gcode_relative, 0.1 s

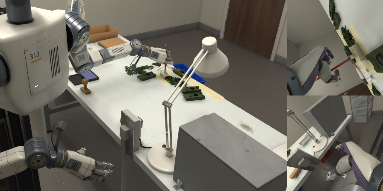R 313 -5 103, -4 86 -52, 98 -8 -20, 96, tips 15 -12 123, 21 106 124, 4 106 125, -13 107 122, -28 104 102. L 202 876 102, 17 90 -40, -98 20 4, 27, tips 16 -17 106, 16 -76 107, 6 -43 74, -10 -41 65, -22 -39 60. Base. Camera 806 -723 870, -36 78 -51, 90 44 4

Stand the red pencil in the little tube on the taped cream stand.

T2 G91 G1 X-0.8 Y-4.5 Z0.5 A0.0 B0.0 C0.0 S27.4
